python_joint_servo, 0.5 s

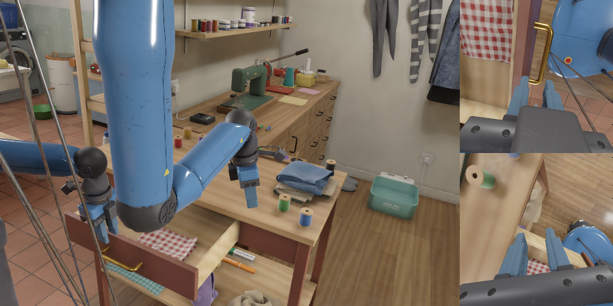R joints 3 -6 112 -7 -93 -126, 442 -260 928, 21 -13 -97, -83 -54 -11, 30. L joints -57 -23 108 -7 -80 -33, 227 44 825, 15 0 -99, -99 1 -15, 25. Torso joints 795. Base. Camera -302 -546 1419, 82 40 -42, 46 -88 7
right.servo_j([0.047, -0.103, 1.947, -0.124, -1.622, -2.203])
right.gripper.move(0.030)
left.servo_j([-0.988, -0.401, 1.886, -0.130, -1.404, -0.577])
left.gripper.move(0.025)
torso.move(0.795)
base.move(0.000, 0.000, 0.000)

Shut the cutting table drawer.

right.servo_j([0.183, 0.047, 1.745, -0.155, -1.501, -2.516])
left.servo_j([-1.032, -0.378, 1.736, -0.136, -1.276, -0.515])
